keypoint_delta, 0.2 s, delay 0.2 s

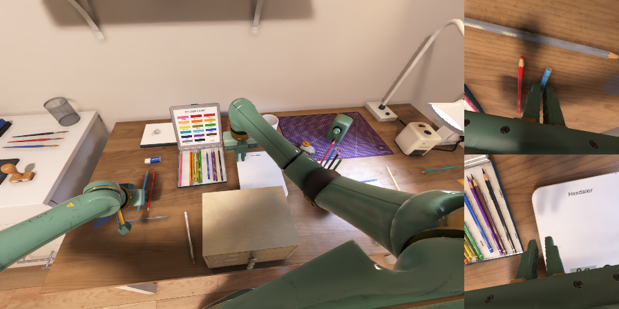R 28 543 439, 0 100 0, 99 0 14, 12. L -328 609 306, -5 89 45, -100 0 -9, 7. Base. Head -22 50. Camera 625, 0 77 64, 100 0 0

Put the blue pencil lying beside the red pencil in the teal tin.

R500500500 L506471499506500501493500500 B500500500
